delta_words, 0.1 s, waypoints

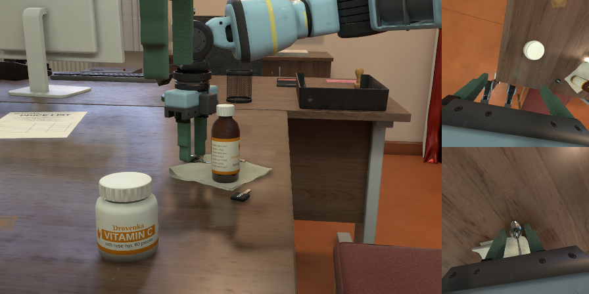R -51 262 922, 0 100 0, 52 0 86, 39. L -47 47 491, 0 100 0, 11 0 99, 110. Camera 283, 0 26 96, 100 -1 0

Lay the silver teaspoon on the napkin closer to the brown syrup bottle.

R down 6 tipaway 0 L right 0
